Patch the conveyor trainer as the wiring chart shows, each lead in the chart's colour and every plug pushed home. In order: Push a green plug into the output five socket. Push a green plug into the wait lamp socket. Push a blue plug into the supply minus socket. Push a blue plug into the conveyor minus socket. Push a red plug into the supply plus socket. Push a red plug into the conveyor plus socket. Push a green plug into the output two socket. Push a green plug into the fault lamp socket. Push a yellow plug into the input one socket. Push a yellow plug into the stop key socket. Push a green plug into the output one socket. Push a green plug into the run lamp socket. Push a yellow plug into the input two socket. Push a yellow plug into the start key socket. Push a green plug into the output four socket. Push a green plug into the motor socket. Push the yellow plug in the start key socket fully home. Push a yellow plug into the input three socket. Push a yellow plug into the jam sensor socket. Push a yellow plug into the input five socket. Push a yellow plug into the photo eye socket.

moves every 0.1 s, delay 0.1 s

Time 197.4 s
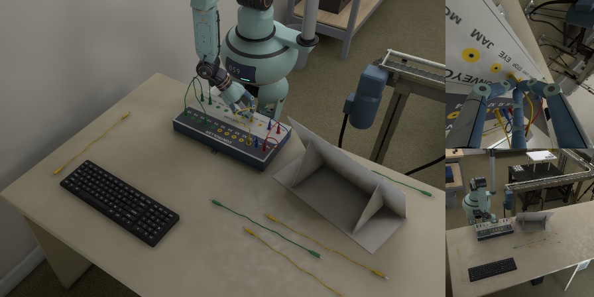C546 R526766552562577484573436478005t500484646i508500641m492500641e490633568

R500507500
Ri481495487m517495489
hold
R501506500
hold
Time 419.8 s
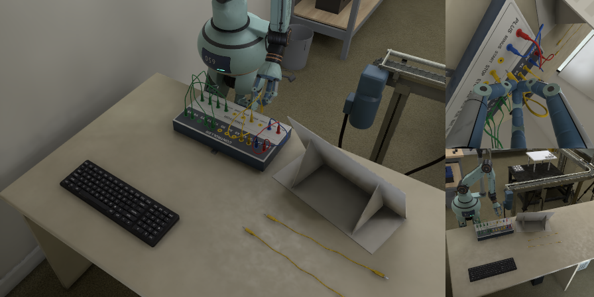C546 R536753550474571434472429435002t500487645i507499641m493499641e544622592

R497515495
R498507498500500500500
hold
hold
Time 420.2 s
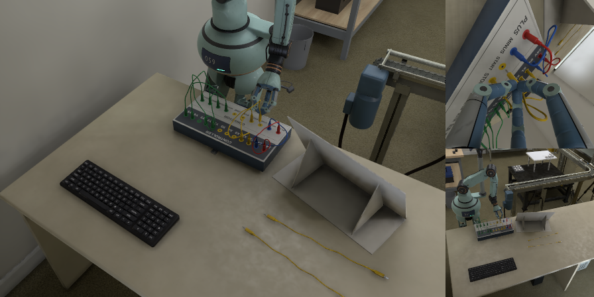C546 R536759548472567431476426437002t500487645i507499641m493499641e548632586

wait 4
R500501500
R501502500499500501500
R501503500
R502504500499500501500
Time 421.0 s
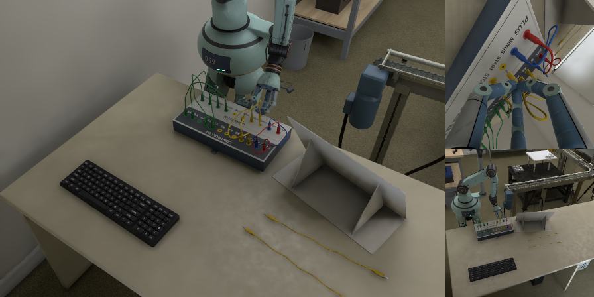C546 R536760548471566431477425438002t500487645i507499641m493499641e549633586

R501504500499500501500
R500504500
R500503500
R500503500
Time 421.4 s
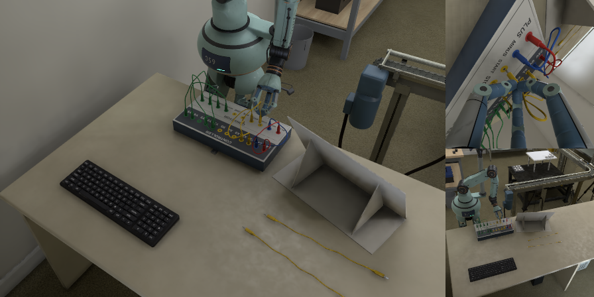C546 R536762548471565430477424438002t500487645i507499641m493499641e551635585

R500504500
R500500500
hold
hold
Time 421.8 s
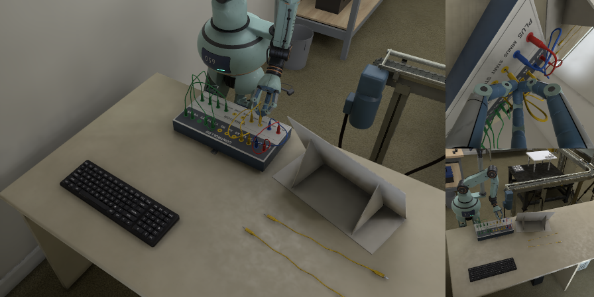C546 R536762548471565430477424439002t500487645i507500641m493500641e551635585

hold
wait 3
R500499499
R500497499
R500497500500500498500
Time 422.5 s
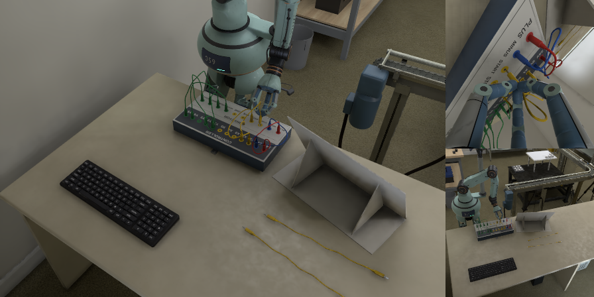C546 R536762548471565430477424439002t500487645i507500641m493500641e551635585

R501499501501500497500
R501502501501500497500
R500503501
R500504501
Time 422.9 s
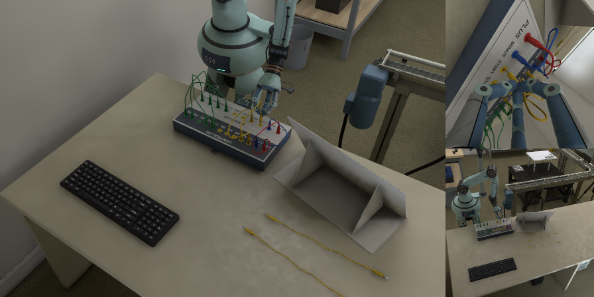C546 R536761548473567431475426438002t500487645i507500641m493499641e549633585

R500504500
R500500500
hold
hold
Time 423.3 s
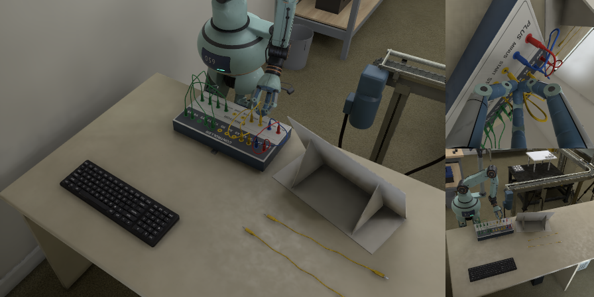C546 R536762548473567431474426438002t500487645i507500641m493500641e549634585

hold
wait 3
R500499500
R500498499
R500497499502500499500
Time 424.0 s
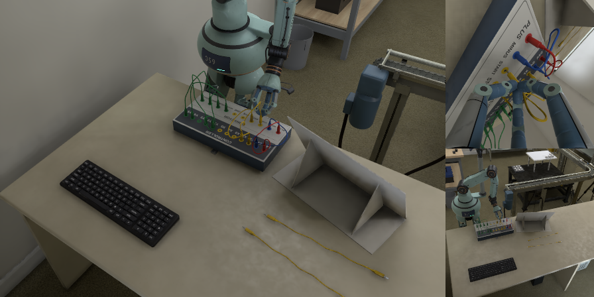C546 R536761548473567431474426438002t500487645i507500641m493500641e549633585

R500498499506500497500
R500500499507500497500
R499502499
R500503499
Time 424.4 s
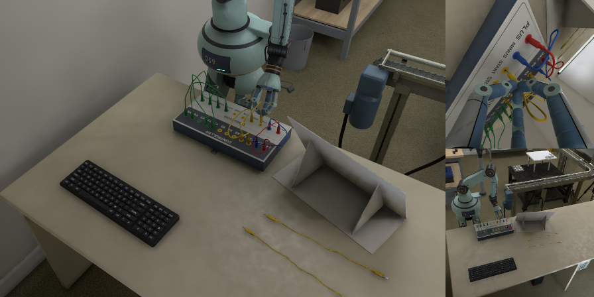C546 R536761548475573436472431433002t500487645i507500640m493499641e545630586

R501504500
R500504500
R500504500
R500504500
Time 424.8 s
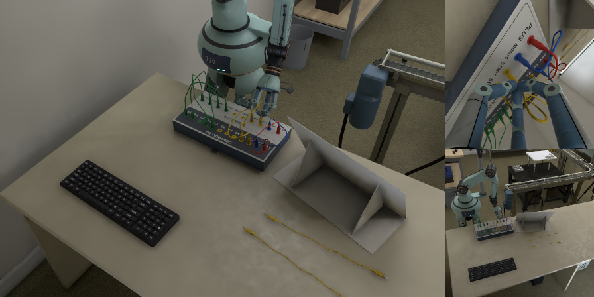C546 R536763548475573436472431433002t500487645i507500641m493500641e546631585

R500505501
R500500500
hold
R500498499
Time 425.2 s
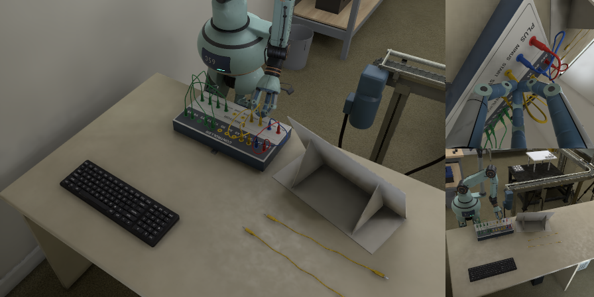C546 R536763548475573436472431433002t500487645i507500640m493499641e546632585

hold
hold
hold
R500500500
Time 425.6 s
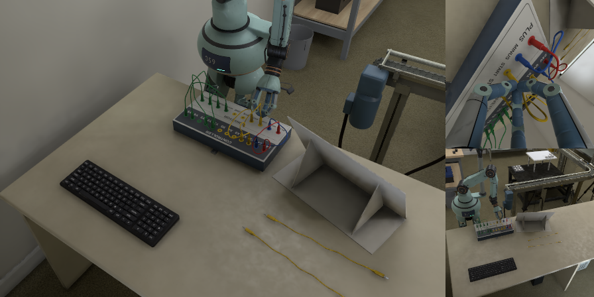C546 R536763548475573436472432433002t500487645i507500640m493499641e546631585

R500502500
R500504500
R500505500
R500506500
R500507500
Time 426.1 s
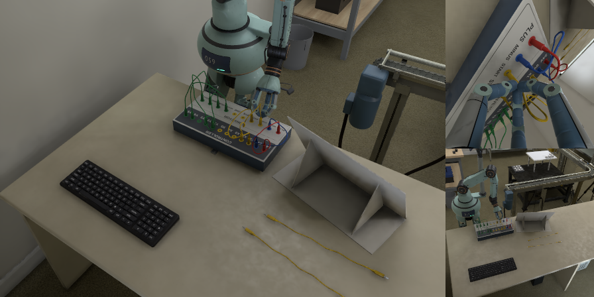C546 R536764548475572436472431433001t500488644i507501640m493500641e546632584

R501508500
R500509501
R500509501
R500508501
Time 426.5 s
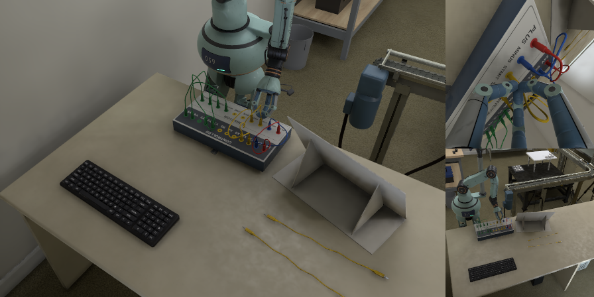C546 R537765548475572436472431433001t500489644i507502640m493501641e547634584

R500509501
hold
hold
R499504499t500492502i493496496m508496495
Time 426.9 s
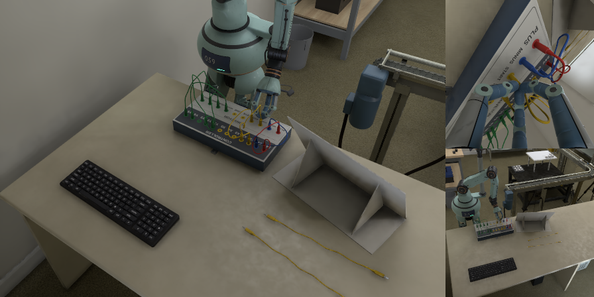C546 R537766548475572435472431434002t500489644i507504641m493504641e548635583

R499502499t500490503i514507507m487508507
R500501500i516509508m485510507
R500500500i518510508m483511507
R500497500i506503502m494504502
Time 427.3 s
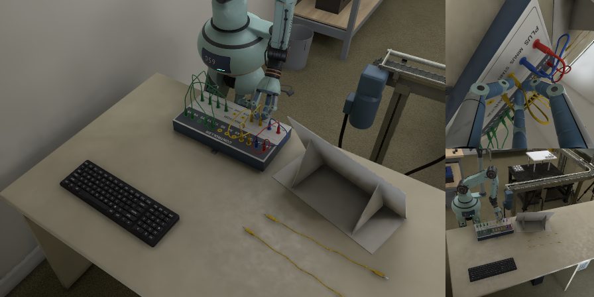C546 R537766548475573436472431433019t500481646i515508646m485508646e547635584

R500495501i498499499
R501493504m503498499
R503490507m503498499
R505483512m503498499
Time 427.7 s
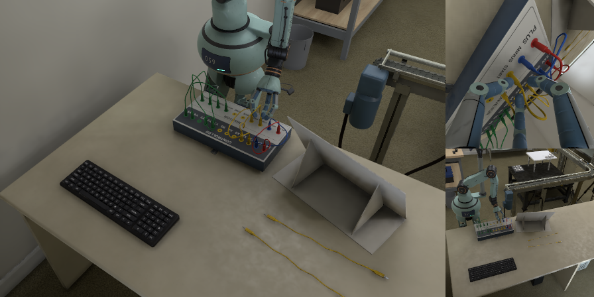C546 R537764549475573436472431433029t500479647i520511647m479512648e547632585

R505477514
R503473505497503498500
R501471493494507495500
R500462484491512491500
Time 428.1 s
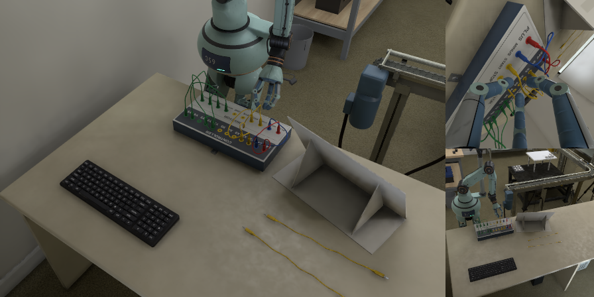C546 R539753552475571435469430436026t500479647i518511647m482510647e545621594

R500455480489516488500
R500455479488519487500
R501460478488520486500
R501467474489521486500
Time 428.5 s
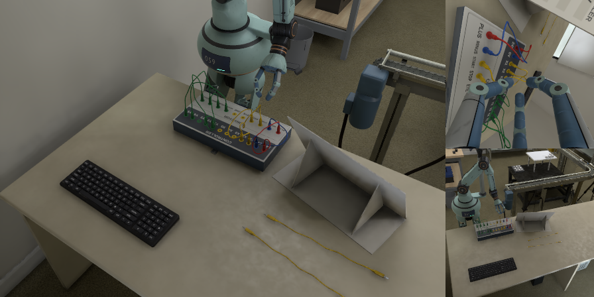C546 R538736545472566431446429454026t500479647i518511647m482510647e538612601

R501473471490521486500
R500479469490521486500
R500484468491521486500
R500488466492522485500
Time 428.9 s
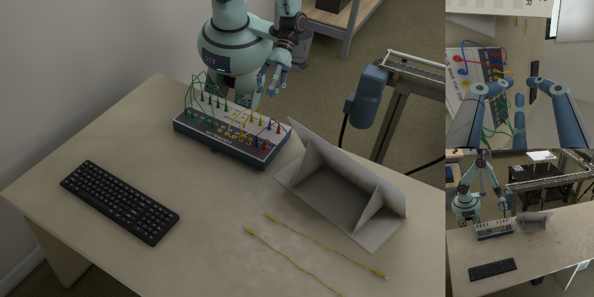C546 R538724533464563431422439486026t500479647i518511647m482510647e533608604

R500492465492522485500
R499496465493522486500
R499498466493521486500
R499499467493520484500
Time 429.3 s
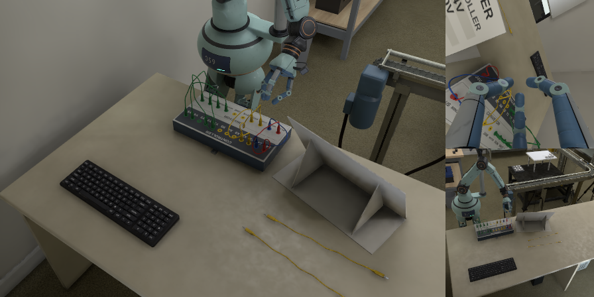C546 R538720518456564438411459520026t500479647i518511647m482510647e533612599

R499499468494519482500
R498498469495516480500
R497498469494512477500
R497499464493508475500
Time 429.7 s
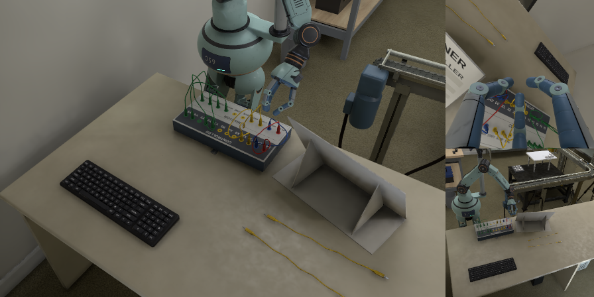C546 R537720504457571445414485548026t500479647i518511647m482510647e531616592

R496500458492505474500
R495505453491502474500
R495511451491501474500
R495521452493500473500
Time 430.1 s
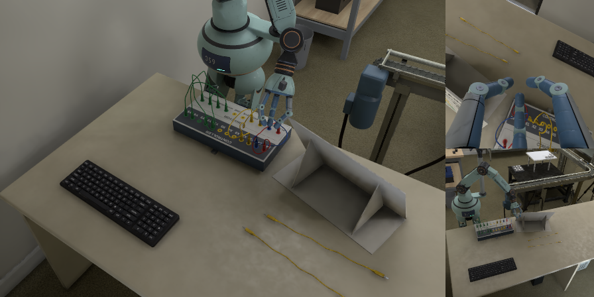C546 R536720487479577440420522556026t500479647i518511647m482510647e524619587

R495532457495499473500
R495543465496499474500
R496550473498499475500
R497554480499498477500
